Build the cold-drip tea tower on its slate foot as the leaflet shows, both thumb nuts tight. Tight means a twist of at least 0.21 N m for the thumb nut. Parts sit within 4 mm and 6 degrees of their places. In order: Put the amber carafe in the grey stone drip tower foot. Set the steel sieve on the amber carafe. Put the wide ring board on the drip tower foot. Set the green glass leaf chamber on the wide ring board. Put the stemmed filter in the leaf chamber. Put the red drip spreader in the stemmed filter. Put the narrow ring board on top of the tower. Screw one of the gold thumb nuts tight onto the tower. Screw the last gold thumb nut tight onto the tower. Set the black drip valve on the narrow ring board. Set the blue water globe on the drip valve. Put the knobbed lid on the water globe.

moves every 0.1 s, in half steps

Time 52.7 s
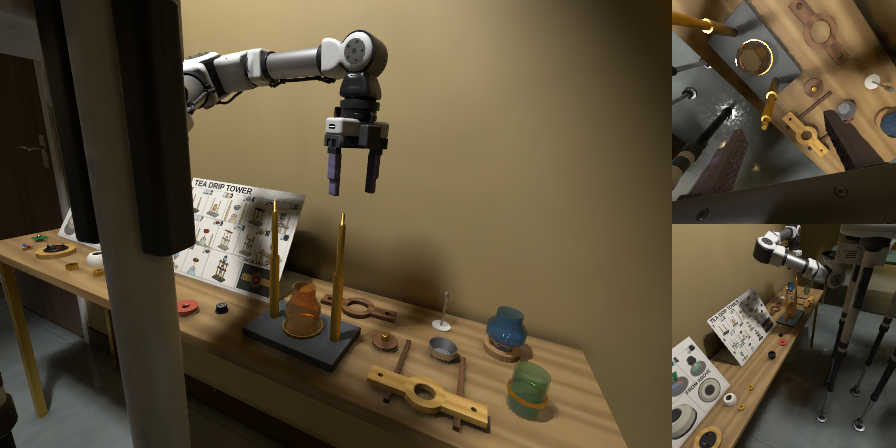C516 R513528395500600500581500558076e429476434

R598500486
R600502488
R600502488500500498505
R598508488
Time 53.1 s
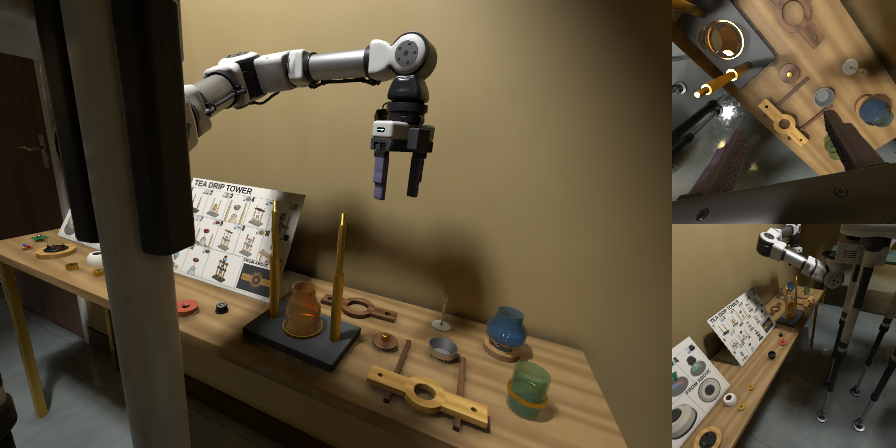C516 R533528393500600500581500558076e450475432

R594516486
R590530486
R584540486500500500504
R574550491500500500497
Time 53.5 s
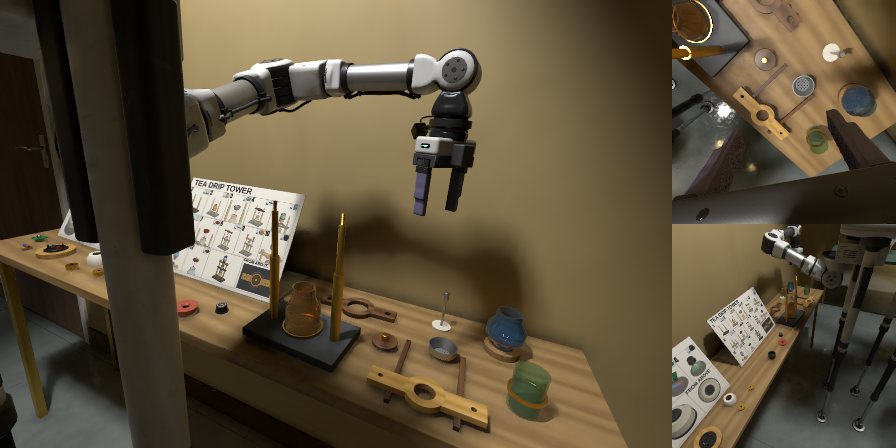C516 R551534390499600500581501558081e468478428

R562554493500500498500
R548554493
R536550493500500498507
R528542495
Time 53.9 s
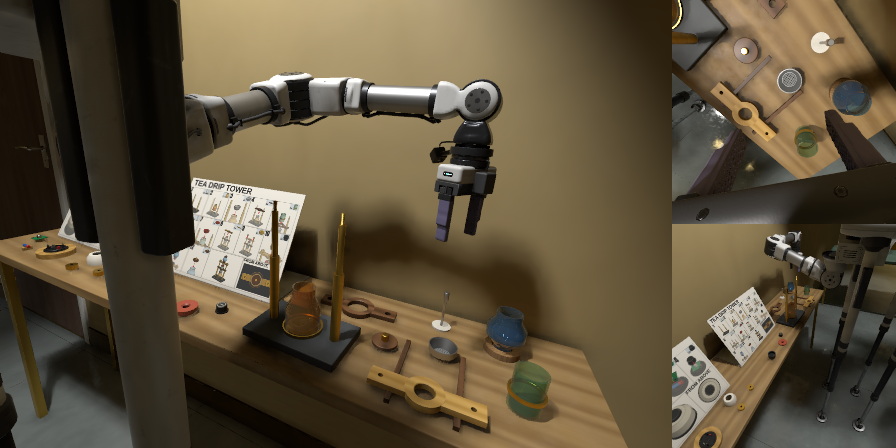C516 R560544389500600500581500559078e478484426

R520532498
R514522498
R510514498
hold
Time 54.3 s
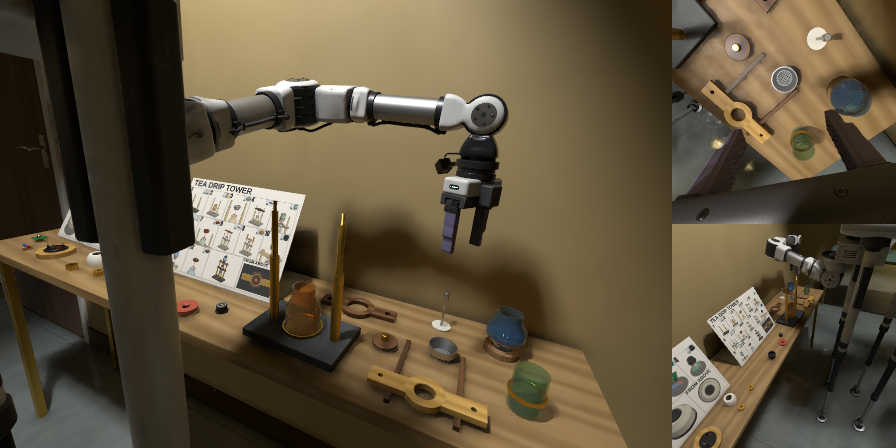C516 R564549388500600500581500558078e481487425

hold
hold
hold
Re498470490
Re498440480
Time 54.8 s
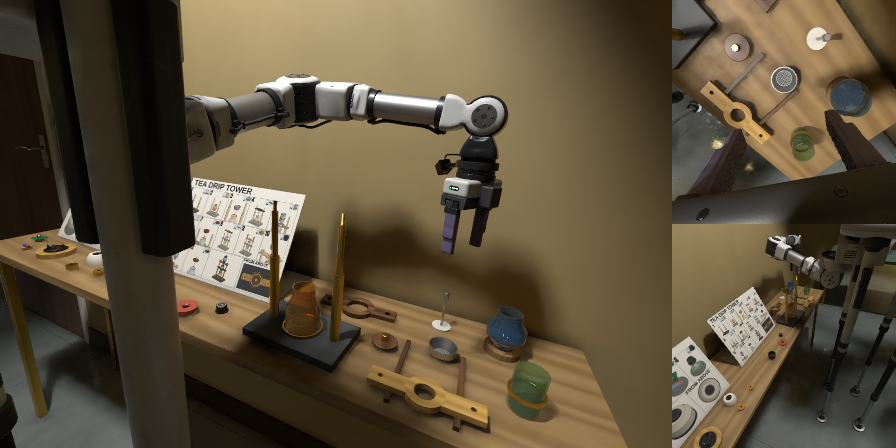C516 R564550388500600500581500558078e481485424

Re497424472
Re499426468
Re499432464
R500500500e501436460
